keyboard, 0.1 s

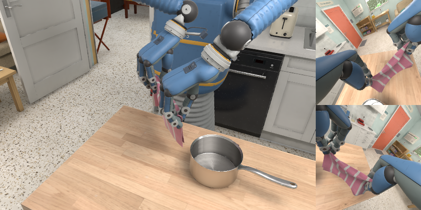R -3 553 941, 0 100 0, -90 0 -45, 0, tips 26 63 199, 36 85 201, 7 81 199, -22 81 194. L 71 533 720, 0 100 0, 99 0 14, 0, tips 26 -63 198, 36 -84 201, 8 -81 198, -22 -81 194. Camera 737, 0 57 82, 100 -1 0

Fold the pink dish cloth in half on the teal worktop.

-
